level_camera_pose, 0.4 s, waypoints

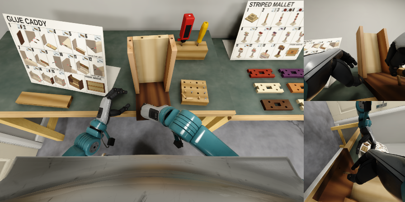R 5 508 238, 11 77 63, -99 0 17, 8, tips 15 30 124, 15 63 126, 6 43 74. L -114 503 275, 67 43 60, 21 67 -71, 44, tips 15 -18 124, 21 -76 126, 4 -77 125. Base. Head 0 62. Camera 1365, 0 88 47, 100 0 0
R501627309511577563401500517008t500500500i500500500m500500500 L471626319567543560521567429044t500500500i500500500m500500500 B500500500 E500500

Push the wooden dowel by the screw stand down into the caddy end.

R502624309505584553404490525008 Lm500500499
